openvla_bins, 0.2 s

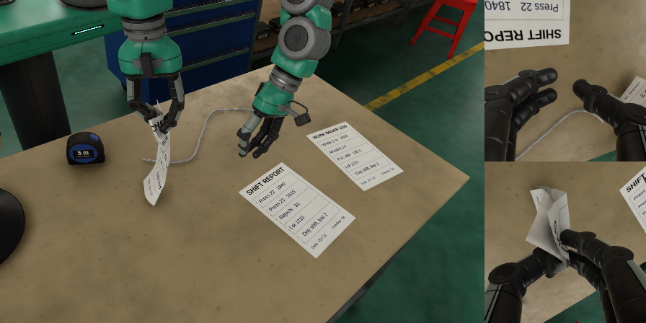R -136 -68 629, 2 79 62, 100 -7 6, 0, tips 0 -8 146, 12 3 148, -12 3 147. L 15 -26 766, -41 80 44, -61 12 -78, 15, tips 0 16 146, 12 -16 147, -12 -16 147. Camera 602, 14 -70 -70

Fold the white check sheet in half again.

126 129 127 127 148 136 0 128 128 128 128 128 128 128 128 128 128 128 128 128 128 128 30 128 128 128 128 128 128 128 128 128
